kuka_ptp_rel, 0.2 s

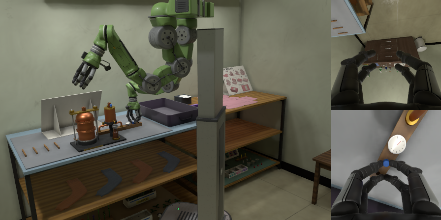R joints 9 10 11 70 144 110 141, 501 -263 825, 0 0 -100, 100 -9 0, 9, tips 18 -11 146, 18 14 146, -18 1 143, -18 -11 144. L joints 45 -27 82 94 117 151 27, 373 492 1241, 40 41 -82, -71 71 0, 45, tips 18 31 146, 18 -31 147, -18 -31 147, -18 31 146. Torso joints 836. Base. Camera -436 1560 1454, 34 -90 -26, -94 -35 -4

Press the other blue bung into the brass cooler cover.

R: PTP_REL {A1 0.03, A2 -1.29, A3 1.98, A4 2.04, A5 -2.00, A6 3.89, A7 -2.03}
R: GRIP(0.0)
L: PTP_REL {A1 0.07, A2 -0.03, A3 -0.01, A4 0.05, A5 0.05, A6 0.01, A7 -0.03}
L: GRIP(46.0)
